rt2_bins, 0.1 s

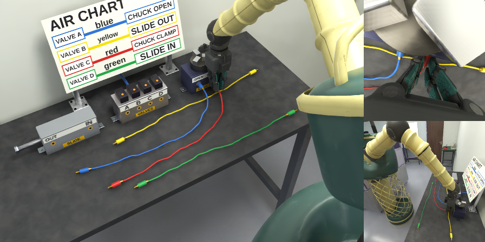R 764 -598 50, -1 0 -100, -29 -96 0, 13. Base. Camera 60 306 1131, 47 -47 -75, -73 -69 -2

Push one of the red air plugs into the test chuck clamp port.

0 128 128 128 128 128 128 254 128 128 128
